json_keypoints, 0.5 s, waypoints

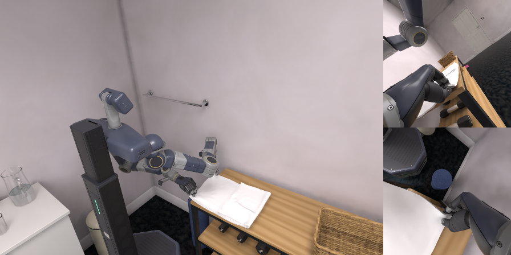R 531 -255 18, -9 -61 -79, 11 78 -61, 2, tips 15 36 125, 22 51 126, 4 54 125, -12 54 121, -28 49 109. L 279 -255 19, 0 -64 -77, 0 77 -64, 0, tips 15 -45 122, 19 -59 126, 3 -55 124, -13 -51 122, -27 -53 109. Camera -543 -1021 999, 68 60 -42, 63 -78 -8
{"right": {"points": [541.9, -182.4, 112.9, 530.2, -263.7, 24.8, 532.6, -246.6, 11.4], "thumb": [14.6, 35.6, 124.7], "index": [21.8, 50.7, 125.6], "middle": [4.1, 54.4, 124.7], "ring": [-12.4, 54.2, 121.0], "little": [-27.7, 49.0, 109.2]}, "left": {"points": [278.4, -177.6, 111.4, 278.7, -247.1, 13.1, 278.7, -262.4, 25.9], "thumb": [14.6, -45.1, 121.9], "index": [18.7, -58.7, 126.0], "middle": [3.3, -54.7, 124.1], "ring": [-12.7, -50.8, 121.7], "little": [-27.5, -52.6, 109.2]}}

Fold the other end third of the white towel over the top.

{"right": {"points": [549.4, -148.1, 122.4, 537.9, -228.6, 33.7, 540.1, -212.9, 21.4], "thumb": [16.5, 51.4, 119.8], "index": [20.1, 40.1, 121.9], "middle": [4.1, 52.1, 123.4], "ring": [-12.4, 54.1, 121.0], "little": [-27.7, 49.3, 109.2]}, "left": {"points": [285.7, -145.4, 119.7, 285.9, -214.7, 21.2, 285.9, -230.2, 34.2], "thumb": [18.8, -67.9, 110.0], "index": [19.5, -38.4, 117.9], "middle": [4.1, -48.8, 121.2], "ring": [-12.7, -50.7, 121.7], "little": [-27.0, -53.2, 109.2]}}
